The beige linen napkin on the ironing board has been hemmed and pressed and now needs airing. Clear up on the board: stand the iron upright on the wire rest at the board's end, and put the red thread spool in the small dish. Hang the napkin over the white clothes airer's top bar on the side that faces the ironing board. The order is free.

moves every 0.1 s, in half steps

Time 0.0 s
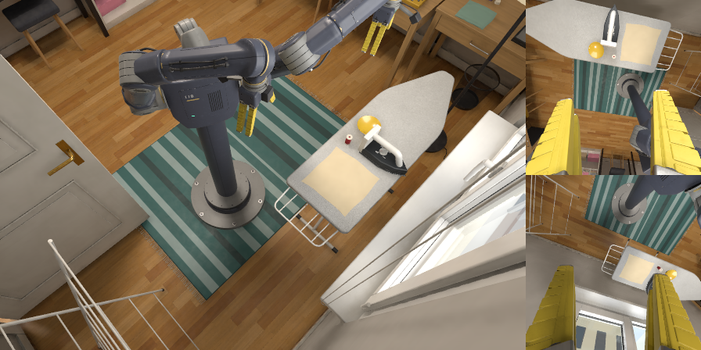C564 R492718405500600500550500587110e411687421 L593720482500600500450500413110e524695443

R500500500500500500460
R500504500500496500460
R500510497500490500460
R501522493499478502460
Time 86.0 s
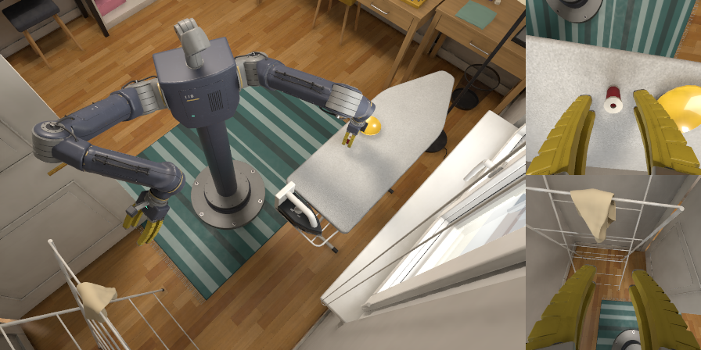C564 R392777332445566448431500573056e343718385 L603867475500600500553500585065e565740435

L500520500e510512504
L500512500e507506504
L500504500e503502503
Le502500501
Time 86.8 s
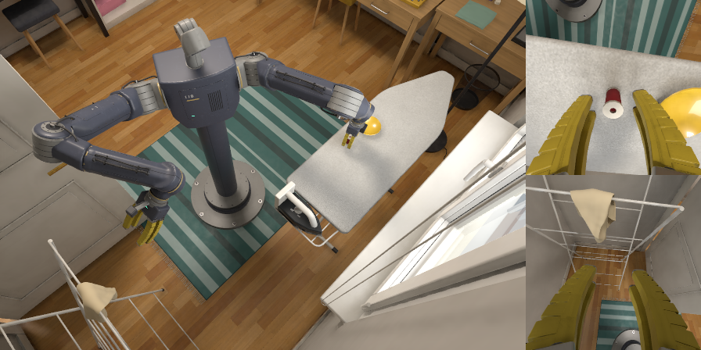C564 R392777332445566448431500573056e343718385 L603869475500600500553500585059e567742435

L500500500500500500460
L500500500500500500460
L500500500500500500466
hold
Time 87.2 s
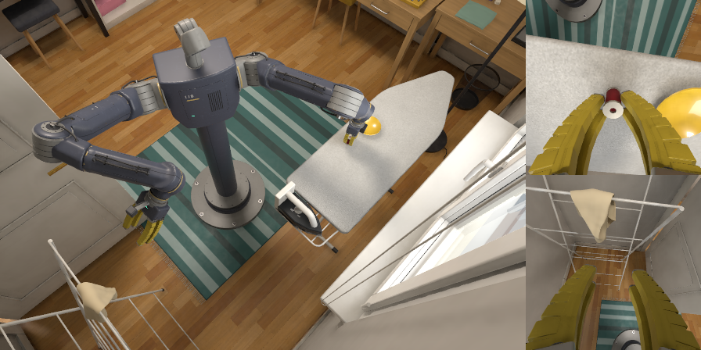C564 R392777332445566448431500573056e343718385 L603869475500600500553500585020e567742435

hold
hold
hold
hold
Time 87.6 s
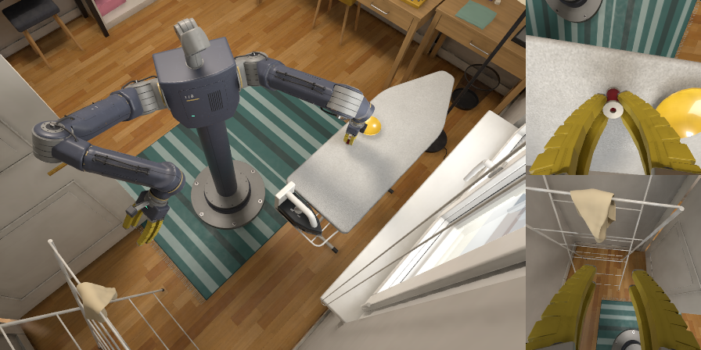C564 R392777332445566448431500573056e343718385 L603869475500600500553500585015e567742435

hold
L501498498
L501492498
L500480500
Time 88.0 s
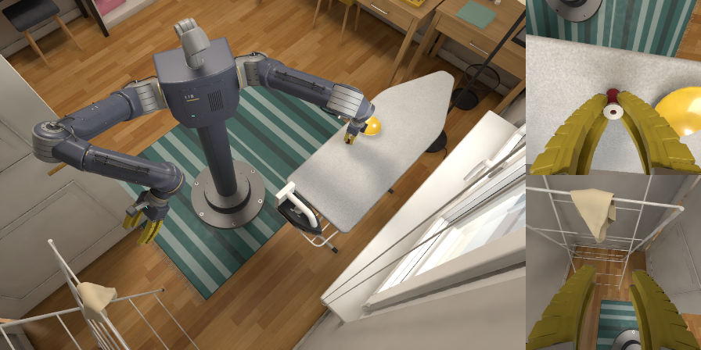C564 R392777332445566448431500573056e343718385 L603867475500600500553500585013e566741435

L500468500
L500462500
L501462498
L501470498
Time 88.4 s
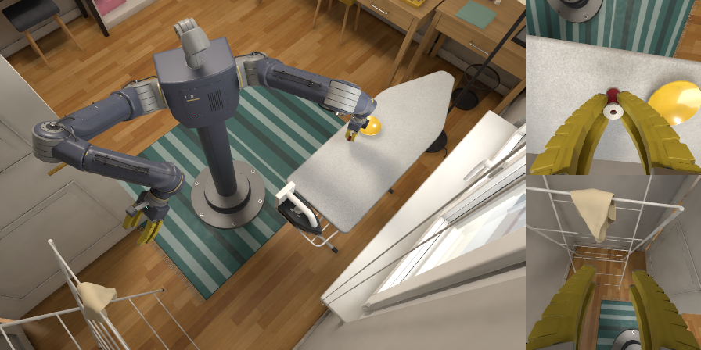C564 R392777332445566448431500573056e343718385 L603860475500600500553500585013e563736435

L500480500
L500490500
hold
hold
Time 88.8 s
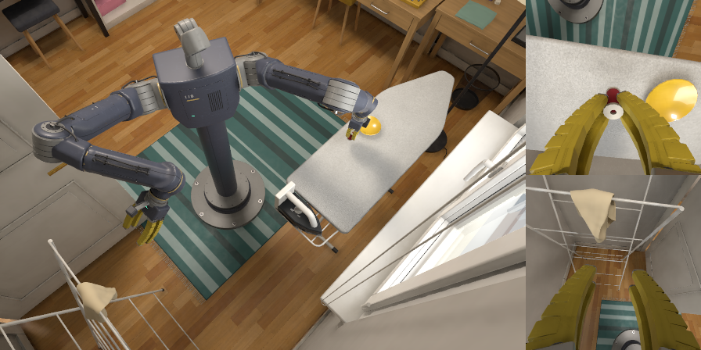C564 R392777332445566448431500573056e343718385 L603858475500600500553500585013e562734435

hold
L508500507
L519500514
L536500526498500499500
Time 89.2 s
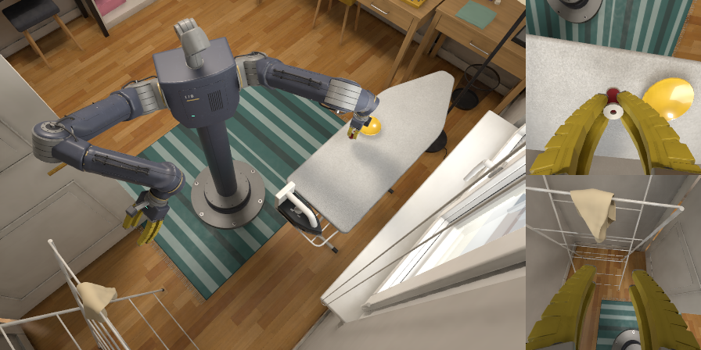C564 R392777332445566448431500573056e343718385 L606858477500600500553500585013e563734436

L549500538498500496500
L564500548497500495500
L572500554497500495500
L570502553497500495500e548512558
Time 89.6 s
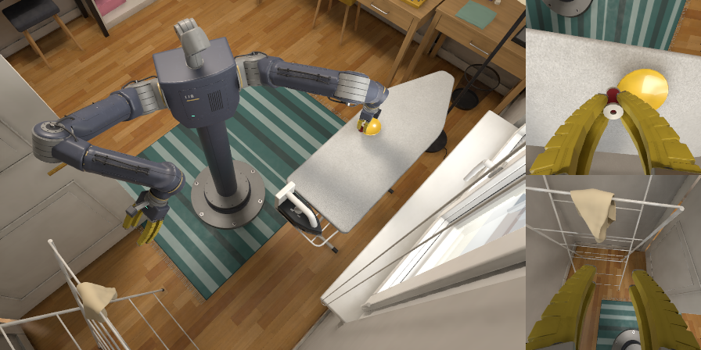C564 R392777332445566448431500572056e343718385 L618858486502600498553501585013e573737446

L564508548498500493500e543514551
L551518539e537522540
L537528527
L522532517500500497500
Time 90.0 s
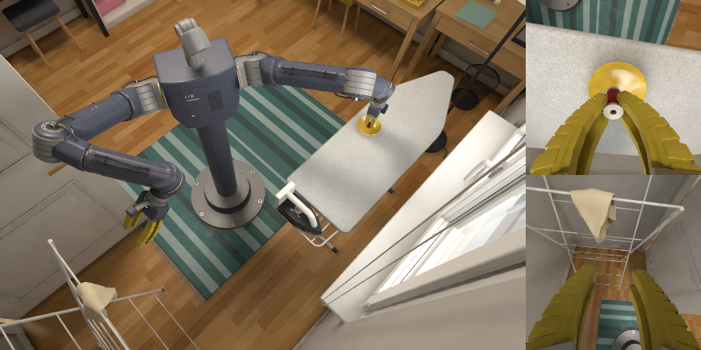C564 R392777332445566448431500573056e343718385 L630862495505600497553500585013e581742455

L513532509
L505524504
L502518501
L500512500
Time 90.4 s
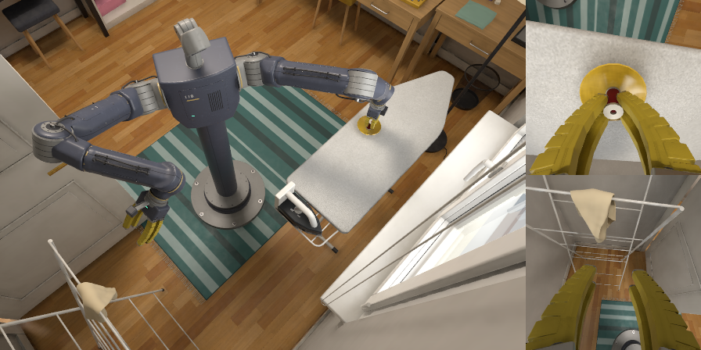C564 R392777332445566448431500573056e343718385 L631867496506600497553500585013e584746457

hold
L500502500
hold
hold
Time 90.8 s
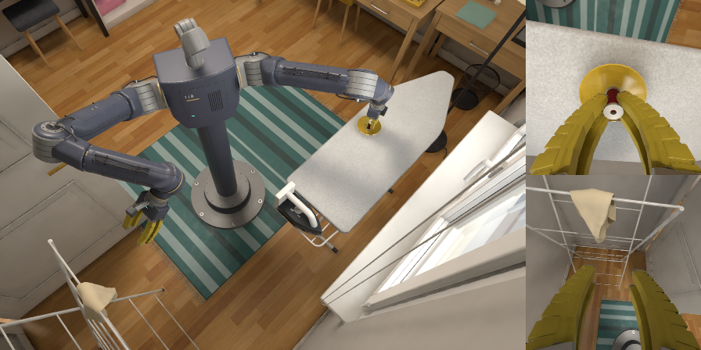C564 R392777332445566448431500573056e343718385 L631867496506600497553500585013e584746457

L500502500500500500536
hold
hold
hold
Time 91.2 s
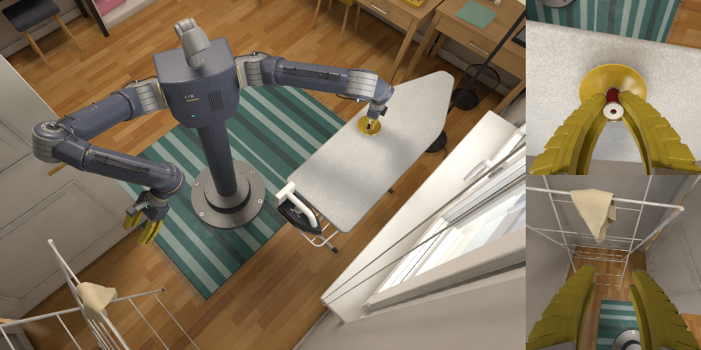C564 R392777332445566448431500573056e343718385 L631868496506600497553500585023e584746457

hold
hold
hold
hold
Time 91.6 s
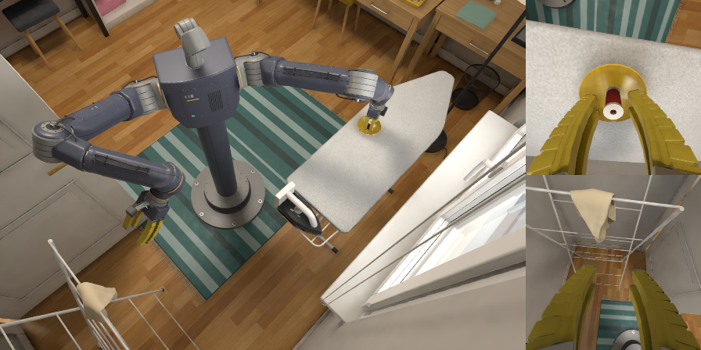C564 R392777332445566448431500573056e343718385 L631868496506600497553500585050e584746457

L500494500
L500486500
L500470500
L501452498
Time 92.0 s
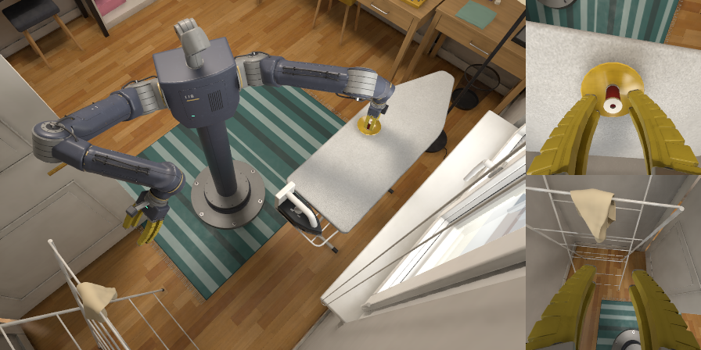C564 R392777332445566448431500573056e343718385 L631863496506600497553500585050e583744456

L500434497
L500420500
L497414500
L490412499
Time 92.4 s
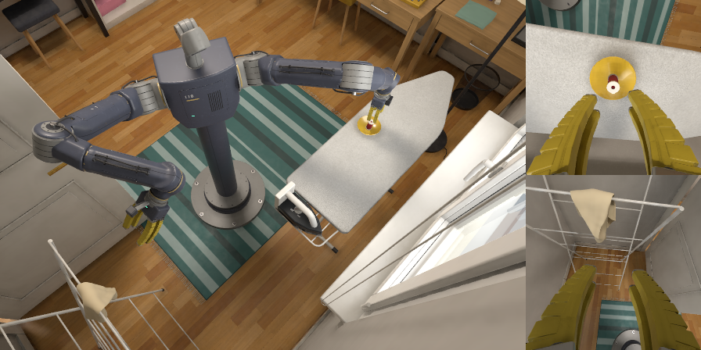C564 R392777332445566448431500573056e343718385 L630846495506600496553500585050e577733454

L482412500
L473412501
L469418499
L469430499
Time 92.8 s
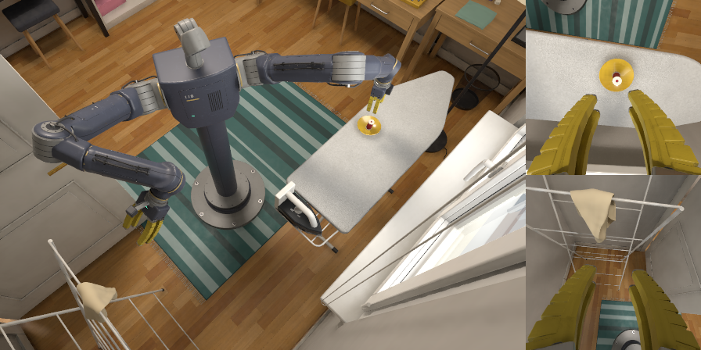C564 R392777332445566448431500573056e343718385 L624827495507600496553499585050e567720452

L473448501
L483466501
L490482499
L496494499
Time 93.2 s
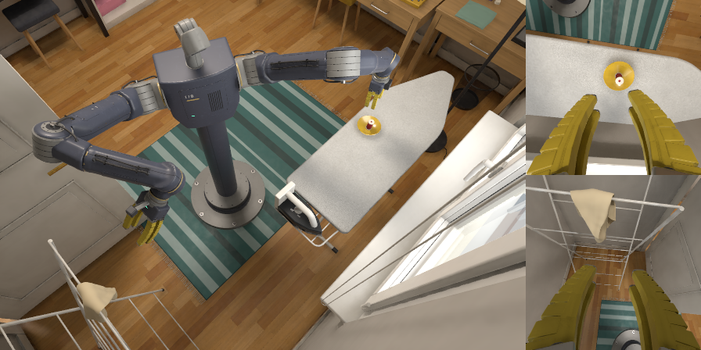C564 R392777332445566448431500573056e343718385 L621820496506600497553500585050e562715451

hold
hold
hold
hold
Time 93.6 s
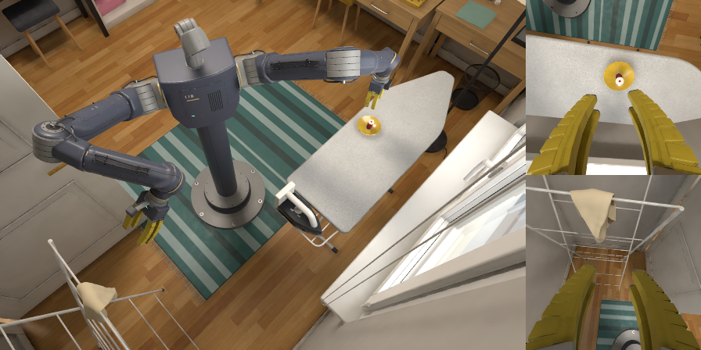C564 R392777332445566448431500573056e343718385 L621821496506600497553500585050e562715451

hold
hold
hold
hold
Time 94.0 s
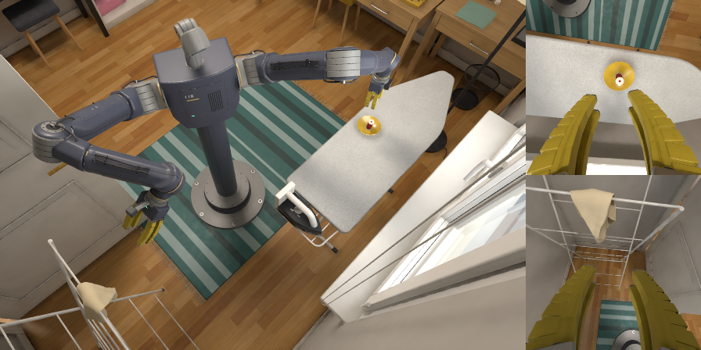C564 R392777332445566448431500573056e343718385 L621821496506600497553500585050e562715451

hold
hold
hold
hold
